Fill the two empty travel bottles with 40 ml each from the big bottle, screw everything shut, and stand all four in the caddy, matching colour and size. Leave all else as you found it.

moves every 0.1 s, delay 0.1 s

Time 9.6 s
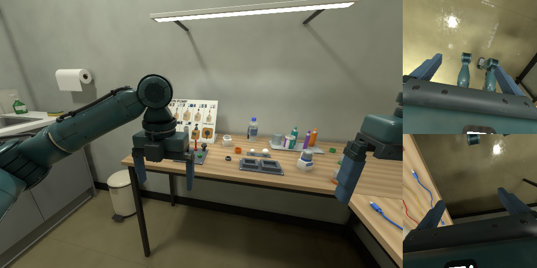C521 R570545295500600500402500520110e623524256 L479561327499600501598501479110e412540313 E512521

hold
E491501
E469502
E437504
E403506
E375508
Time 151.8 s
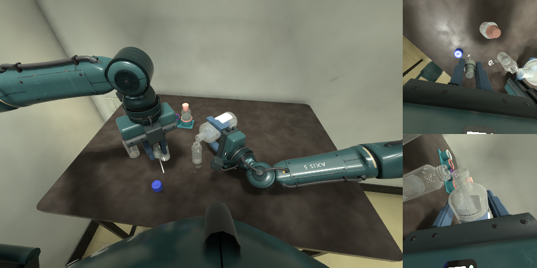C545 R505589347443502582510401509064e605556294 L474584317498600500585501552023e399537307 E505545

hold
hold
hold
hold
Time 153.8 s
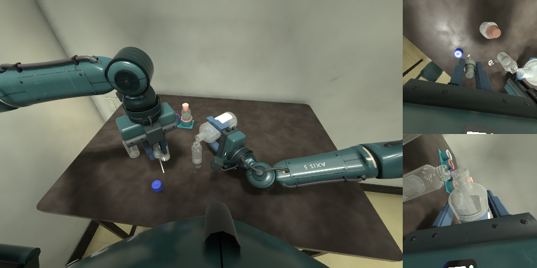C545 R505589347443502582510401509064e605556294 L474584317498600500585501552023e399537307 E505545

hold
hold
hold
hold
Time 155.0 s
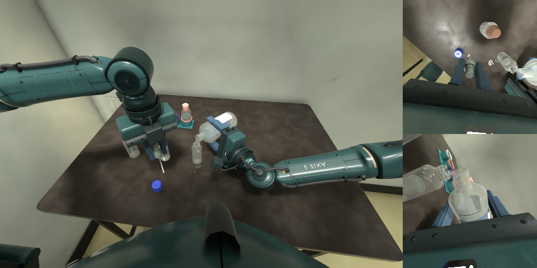C545 R505589347443502582510401509064e605556294 L474584317498600500585501552023e399537307 E505545

hold
hold
R499499500
hold
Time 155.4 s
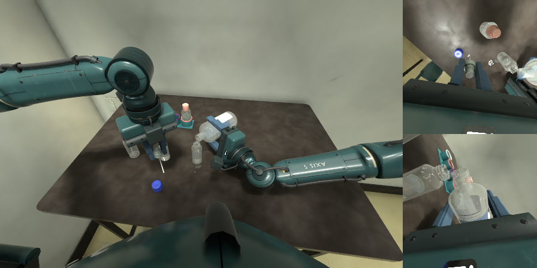C545 R505588347443502582510401509064e605555294 L474584317498600500585501552023e399537307 E505545

hold
hold
hold
hold
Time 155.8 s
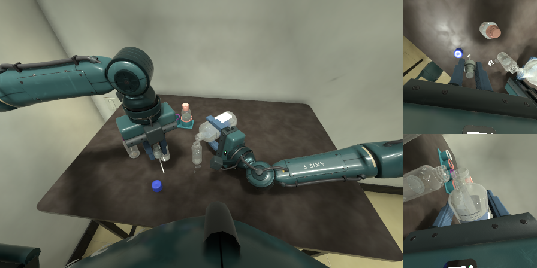C545 R505588347443502582510401509064e605555294 L474584317498600500585501552023e399537307 E505545

hold
hold
hold
hold
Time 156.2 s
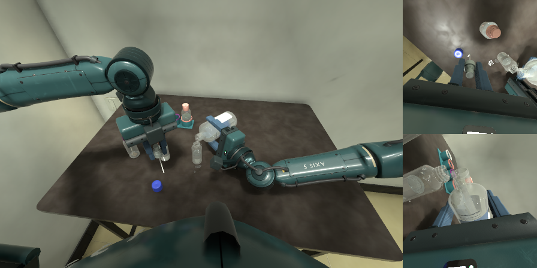C545 R505588347443502582510401509064e605555294 L474584317498600500585501552023e399537307 E505545

hold
hold
hold
hold
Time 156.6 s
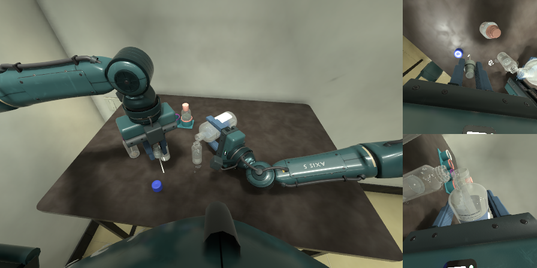C545 R505588347443502582510401509064e605555294 L474584317498600500585501552023e399537307 E505545

hold
hold
hold
hold
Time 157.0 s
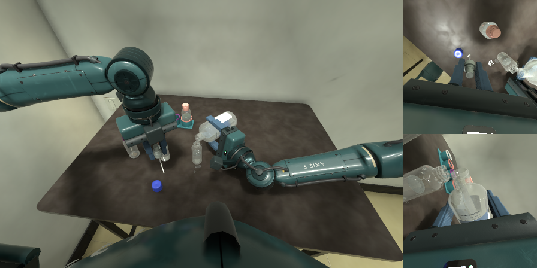C545 R505588347443502582510401509064e605555294 L474584317498600500585501552023e399537307 E505545

hold
hold
hold
hold
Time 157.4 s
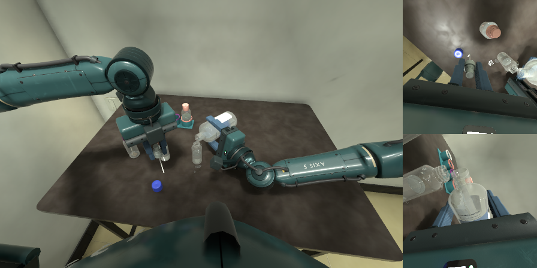C545 R505588347443502582510401509064e605555294 L474584317498600500585501552023e399537307 E505545

hold
hold
hold
hold
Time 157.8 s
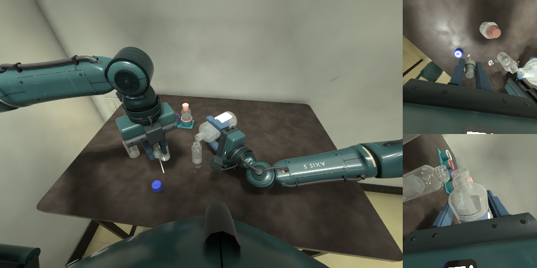C545 R505588347443502582510401509064e605555294 L474584317498600500585501552023e399537307 E505545

hold
hold
hold
hold
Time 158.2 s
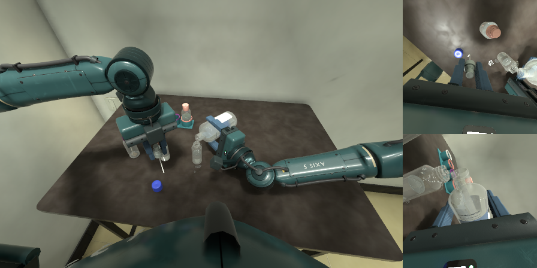C545 R505588347443502582510401509064e605555294 L474584317498600500585501552023e399537307 E505545

hold
hold
hold
hold
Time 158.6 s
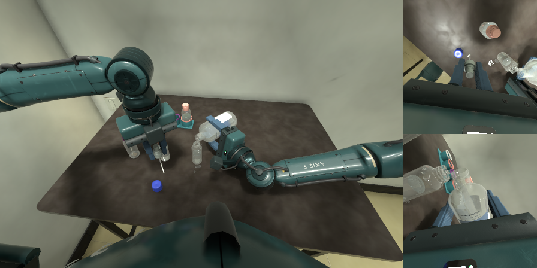C545 R505588347443502582510401509064e605555294 L474584317498600500585501552023e399537307 E505545

hold
hold
hold
hold
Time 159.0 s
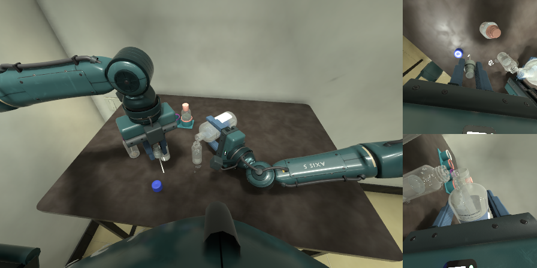C545 R505588347443502582510401509064e605555294 L474584317498600500585501552023e399537307 E505545

hold
hold
hold
hold
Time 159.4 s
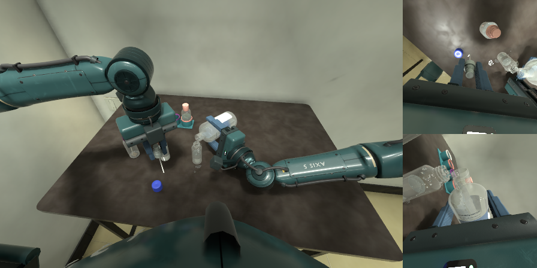C545 R505588347443502582510401509064e605555294 L474584317498600500585501552023e399537307 E505545

hold
hold
hold
hold
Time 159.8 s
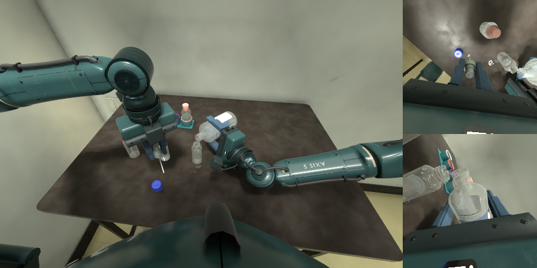C545 R505588347443502582510401509064e605555294 L474584317498600500585501552023e399537307 E505545

R500499499
R500499499501500499500
R500500499
hold
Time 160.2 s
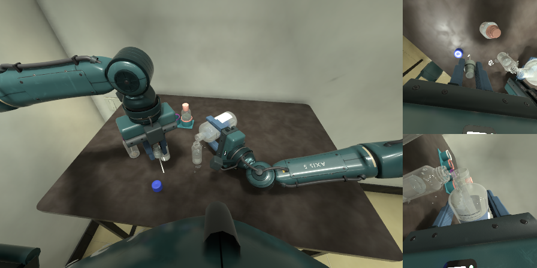C545 R505588347443502582510401509064e605555294 L474584317498600500585501552023e399537307 E505545

hold
hold
hold
hold
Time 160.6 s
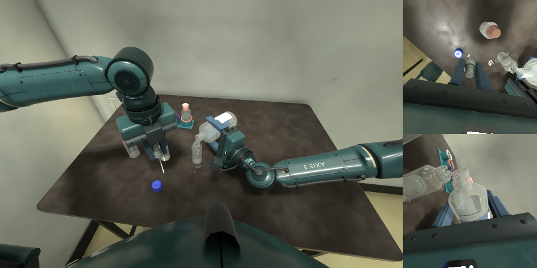C545 R505588347443502582509401509064e605556294 L474584317498600500585501552023e399537307 E505545

hold
hold
hold
hold
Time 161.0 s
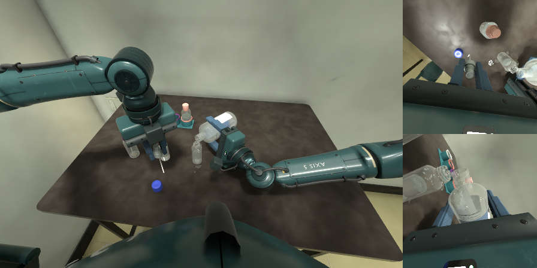C545 R505589347443502582509401509064e605556294 L474584317498600500585501552023e399537307 E505545

hold
hold
hold
hold
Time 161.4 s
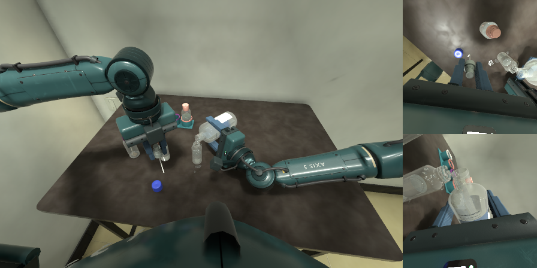C545 R505588347443502582509401509064e605556294 L474584317498600500585501552023e399537307 E505545

hold
hold
hold
hold
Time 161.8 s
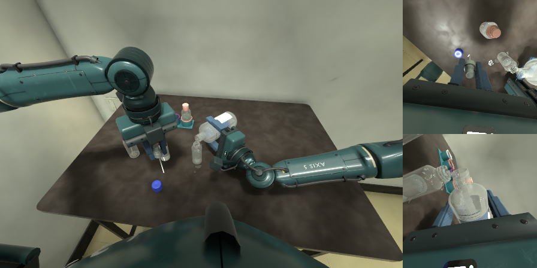C545 R505588347443502582509401509064e605556294 L474584317498600500585501552023e399537307 E505545

hold
hold
hold
hold
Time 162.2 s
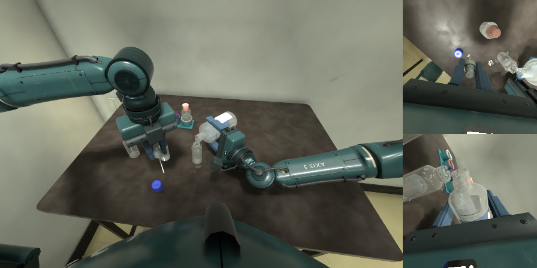C545 R505588347443502582509401509064e605556294 L474584317498600500585501552023e399537307 E505545

hold
hold
hold
hold
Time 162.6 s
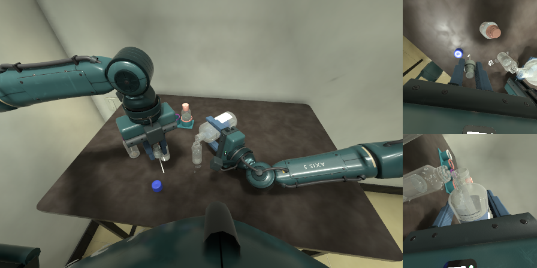C545 R505588347443502582509401509064e605556294 L474584317498600500585501552023e399537307 E505545

hold
hold
hold
hold
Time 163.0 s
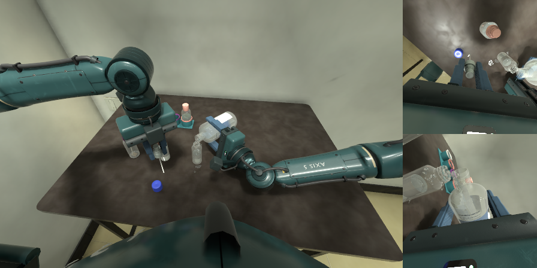C545 R505588347443502582509401509064e605556294 L474584317498600500585501552023e399537307 E505545

hold
hold
hold
hold
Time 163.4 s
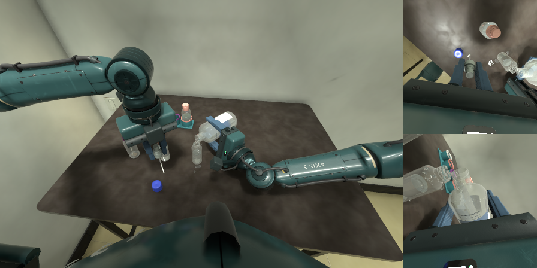C545 R505588347443502582509401509064e605556294 L474584317498600500585501552023e399537307 E505545

hold
hold
hold
hold
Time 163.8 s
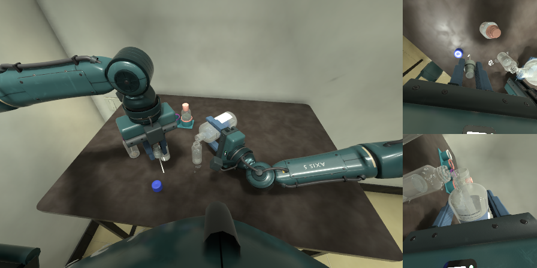C545 R505588347443502582509401509064e605556294 L474584317498600500585501552023e399537307 E505545

hold
hold
hold
hold
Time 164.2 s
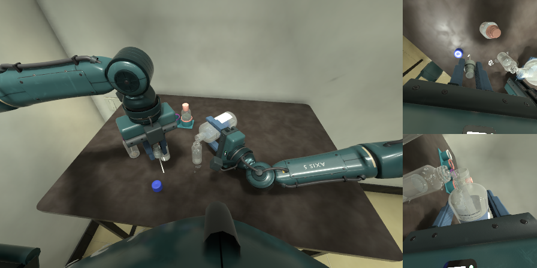C545 R505588347443502582509401509064e605556294 L474584317498600500585501552023e399537307 E505545

hold
hold
hold
hold
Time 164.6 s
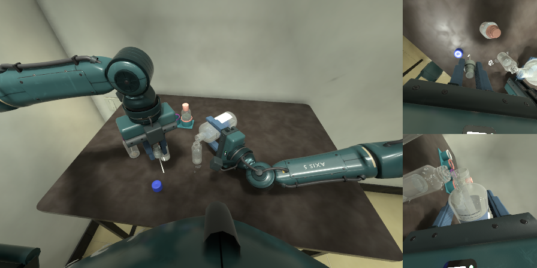C545 R505588347443502582509401509064e605556294 L474584317498600500585501552023e399537307 E505545

hold
hold
hold
hold
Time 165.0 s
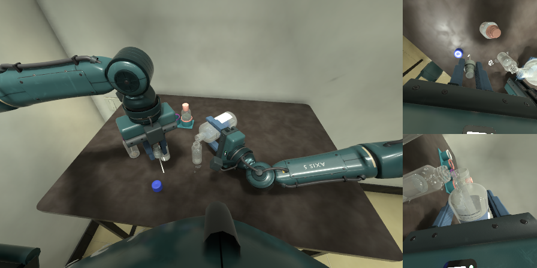C545 R505588347443502582509401509064e605556294 L474584317498600500585501552023e399537307 E505545

hold
hold
hold
hold
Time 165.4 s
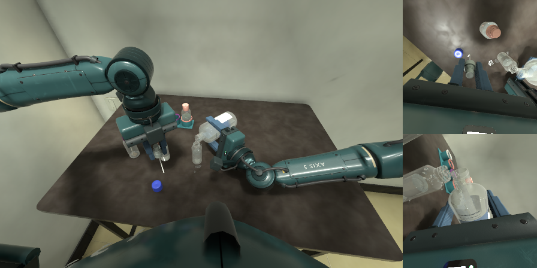C545 R505588347443502582509401509064e605556294 L474584317498600500585501552023e399537307 E505545

hold
hold
hold
hold
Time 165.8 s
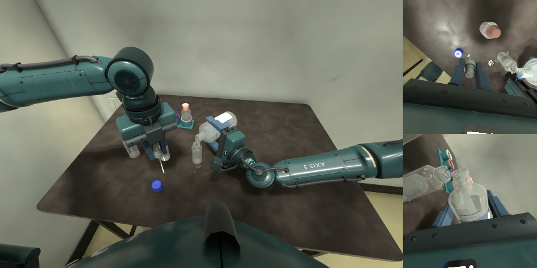C545 R505588347443502582509401509064e605556294 L474584317498600500585501552023e399537307 E505545

R500499499
hold
R500499499501500499500
hold
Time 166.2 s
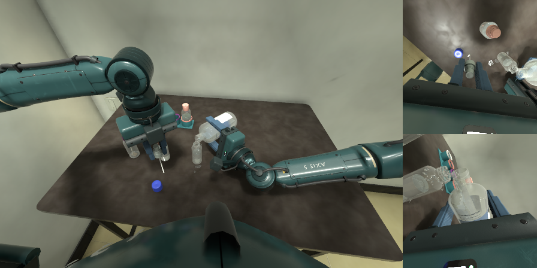C545 R504588346443502582509401509064e605556294 L474584317498600500585501552023e399537307 E505545

hold
hold
hold
hold
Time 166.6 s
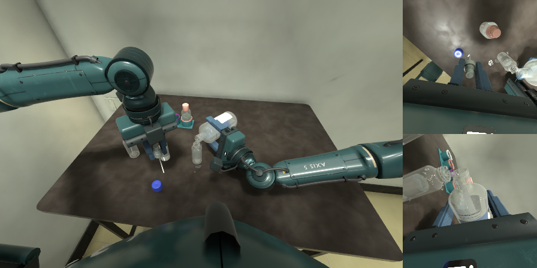C545 R505588346443502582508401508064e605555294 L474584317498600500585501552023e399537307 E505545

hold
hold
hold
hold
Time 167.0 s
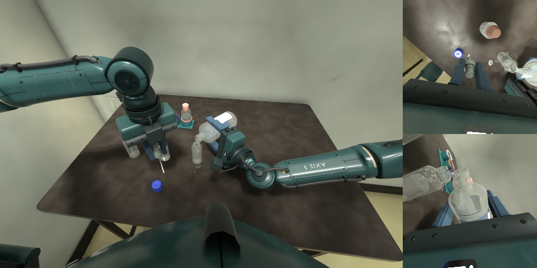C545 R504588346443502582508401508064e605555294 L474584317498600500585501552023e399537307 E505545

hold
hold
hold
hold
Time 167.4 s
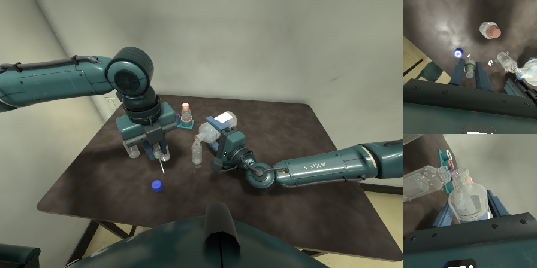C545 R504588346443502582508401508064e605555294 L474584317498600500585501552023e399537307 E505545

hold
hold
hold
hold
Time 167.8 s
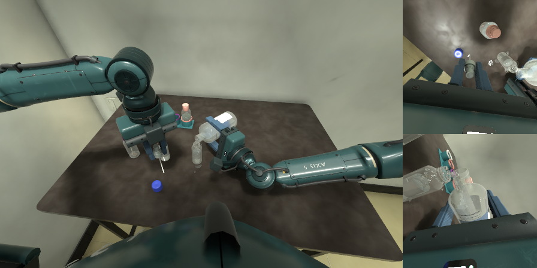C545 R504588346443502582508401508064e605555294 L474584317498600500585501552023e399537307 E505545

hold
hold
hold
hold
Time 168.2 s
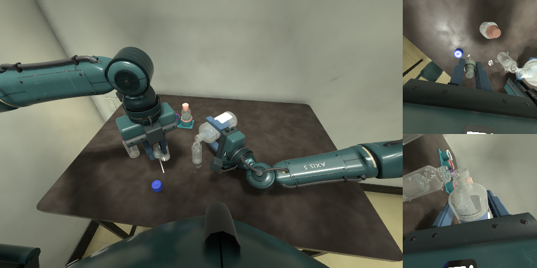C545 R504588346443502582508401508064e605555294 L474584317498600500585501552023e399537307 E505545

hold
hold
hold
hold
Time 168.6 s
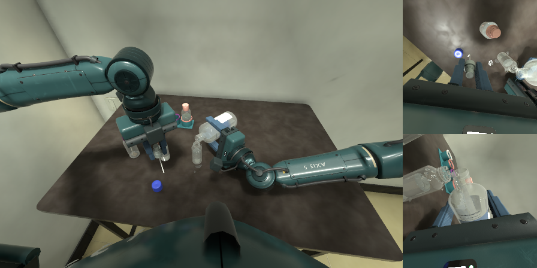C545 R504588346443502582508401508064e605555294 L474584317498600500585501552023e399537307 E505545

hold
hold
hold
hold
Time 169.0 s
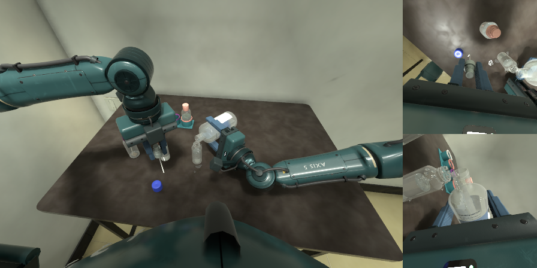C545 R504588346443502582508401508064e605555294 L474584317498600500585501552023e399537307 E505545

hold
R499500500500500501500
R499500500499500501500
R500501500498500502500
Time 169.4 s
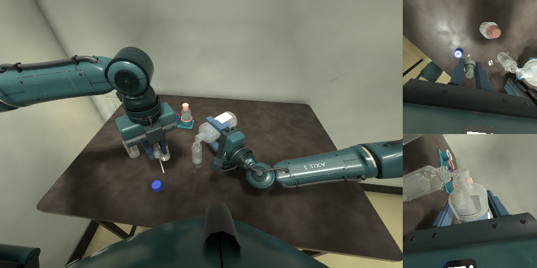C545 R504588346443502582509401508064e605556294 L474584317498600500585501552023e399537307 E505545

R500501500498500503500
R501501500497500503500
R501501500496500504500
R500501500496500504500
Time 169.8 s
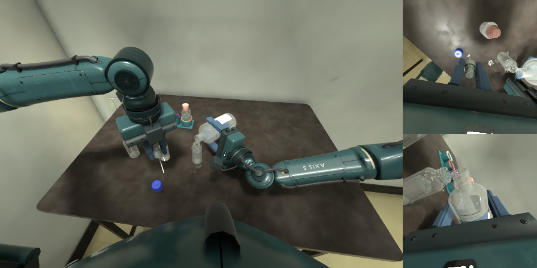C545 R504589346443503582513402512064e605556294 L474584317498600500585501552023e399537307 E505545

R500502500496500504500
R500501499496500504500
R500501499496500505500
R499500500496500505500
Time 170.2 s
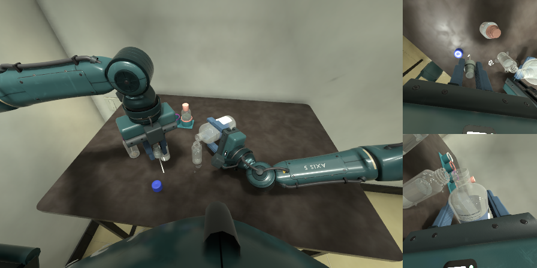C545 R505590346443504582519404518064e606557293 L474584317498600500585501552023e399537307 E505545

R499500500496500504500
R499500499496500504500
R499500499496500504500
R500499500497500503500
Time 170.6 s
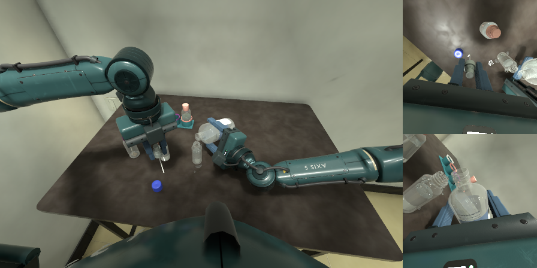C545 R504590346443506582526407524064e606558292 L474584317498600500585501552023e399537307 E505545

R501498501497500503500
R502497501497501503500
R503496501497501504500
R504495502496501505500
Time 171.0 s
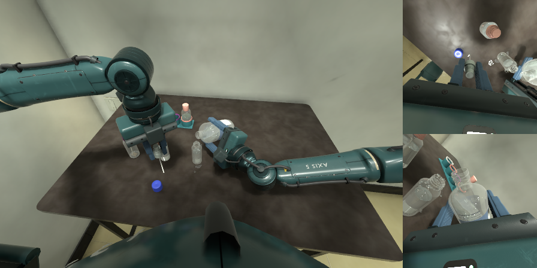C545 R504589346443507582530409529064e606558292 L474584317498600500585501552023e399537307 E505545

R505495502495501505500
R505493502495502506500
R505493502494502507500
R507494502493502507500
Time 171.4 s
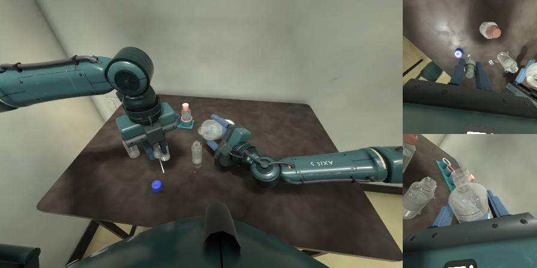C545 R506587347444508582538414535064e608557290 L474584317498600500585501552023e399537307 E505545

R508493502493502507500
R509493502493502508500
R511493503493502509500
R512493503493502510500
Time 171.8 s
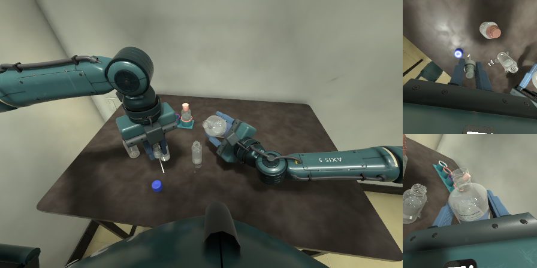C545 R509584348445511583548423542064e611556288 L474584317498600500585501552023e399537307 E505545

R512494503492502510500
R512495504492502510500
R513495505492503510500
R513496505492503510500
